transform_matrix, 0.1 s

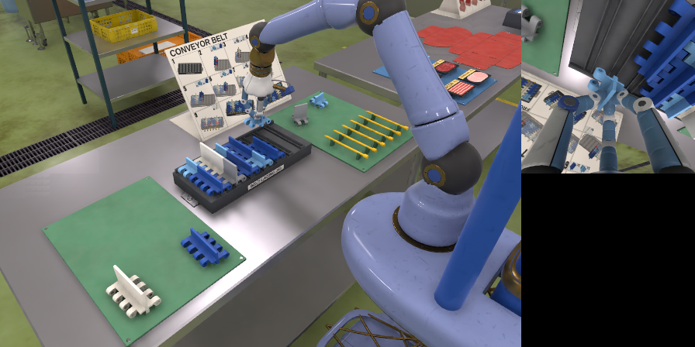R 636 -8 111, 17 -5 -98, 6 100 -4, 1, tips 0 -12 146, 6 4 145, -5 5 146. Base. Camera -137 717 725, 56 -54 -62, -69 -72 0
matrix: -0.983 0.059 0.173 0.636 0.052 0.998 -0.048 -0.008 -0.175 -0.038 -0.984 0.111; gripper: 0.001; thumb: 0.000 -0.012 0.146; index: 0.006 0.004 0.145; middle: -0.005 0.005 0.146
base: 0.000 0.000 0.000

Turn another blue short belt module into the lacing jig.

matrix: -0.984 0.016 0.175 0.633 0.009 0.999 -0.040 0.018 -0.175 -0.038 -0.984 0.111; gripper: 0.020; thumb: 0.000 0.011 0.133; index: -0.018 -0.011 0.125; middle: 0.020 -0.012 0.125
